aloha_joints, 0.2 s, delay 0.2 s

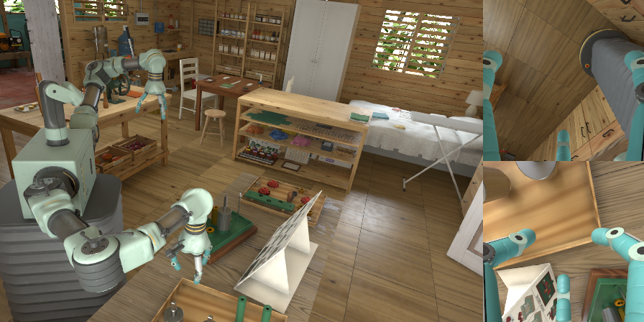R joints 102 63 -94 108 -122 116 87, 448 -355 183, 0 0 -100, -16 99 0, 74, tips 0 -44 146, 39 22 147, -39 23 147. L joints -2 122 27 100 -102 133 -90, 329 437 414, 0 0 -100, 44 -90 0, 142, tips 0 82 147, 71 -41 147, -71 -41 147. Torso joints 428. Base. Camera 358 -1091 910, 24 87 -43, 97 -21 10
[-0.032, 2.125, 0.472, 1.741, -1.788, 2.329, -1.568, 1.00, 0.000, 0.082, 0.147, 0.071, -0.041, 0.147, -0.071, -0.041, 0.147, 1.783, 1.104, -1.645, 1.892, -2.121, 2.023, 1.525, 0.52, 0.000, -0.044, 0.146, 0.039, 0.022, 0.147, -0.039, 0.023, 0.147, 0.428, 0.000, 0.000, 0.000]

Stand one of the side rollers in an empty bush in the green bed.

[-0.033, 2.125, 0.472, 1.740, -1.788, 2.328, -1.567, 1.00, 0.000, 0.082, 0.147, 0.071, -0.041, 0.147, -0.071, -0.041, 0.147, 1.782, 1.103, -1.646, 1.891, -2.121, 2.023, 1.525, 0.52, 0.000, -0.045, 0.146, 0.039, 0.022, 0.147, -0.039, 0.023, 0.147, 0.428, -0.001, -0.001, -0.039]
